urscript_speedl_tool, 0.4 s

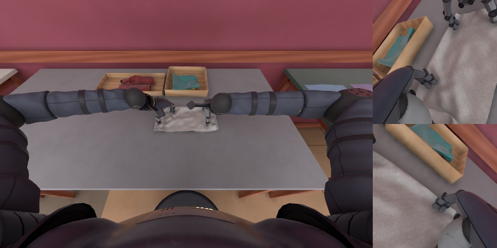R 102 492 403, 0 100 1, -1 -1 100, 79, tips 15 0 125, 24 94 125, 6 94 125, -10 40 66, -21 39 59. L -104 492 398, 0 100 1, -60 1 -80, 79, tips 15 0 124, 24 -94 125, 7 -94 125, -10 -41 66, -21 -39 60. Base. Head 0 54. Camera 507, 0 81 58, 100 0 0

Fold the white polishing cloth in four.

speedl(in_tool([0.010, 0.013, 0.001, 0.00, 0.00, -0.13]), a=5) # right
rq_move(46) # right
set_thumb([0.000, 0.000, 0.000]) # right
set_index([0.000, 0.000, 0.000]) # right
set_middle([0.000, -0.002, 0.002]) # right
set_ring([0.000, 0.000, 0.000]) # right
set_little([0.000, 0.000, 0.000]) # right
speedl(in_tool([0.003, 0.017, 0.000, 0.00, 0.00, -0.13]), a=5) # left
rq_move(45) # left
set_thumb([0.002, -0.002, 0.000]) # left
set_index([0.000, 0.000, 0.000]) # left
set_middle([0.000, 0.000, 0.000]) # left
set_ring([0.000, 0.000, 0.000]) # left
set_little([0.000, 0.000, 0.000]) # left
set_base([0.000, 0.000, 0.000])
set_head([0.00, 0.00])
